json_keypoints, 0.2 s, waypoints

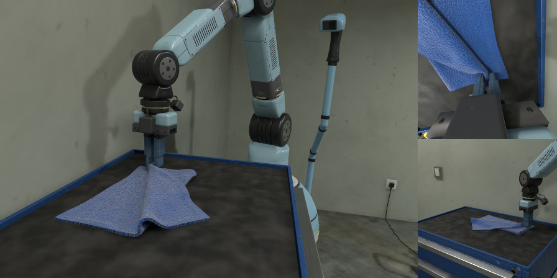R 713 -270 988, 0 0 -100, -14 -99 0, 12. Camera 1406 -2 1216, -96 -19 -22, -20 98 5
{"arm": {"points": [712.3, -270.5, 1108.2, 714.8, -254.4, 988.3, 710.5, -286.0, 988.2]}}

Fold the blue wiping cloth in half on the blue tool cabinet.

{"arm": {"points": [712.2, -270.8, 1107.2, 716.4, -242.7, 987.3, 708.8, -298.5, 987.2]}}
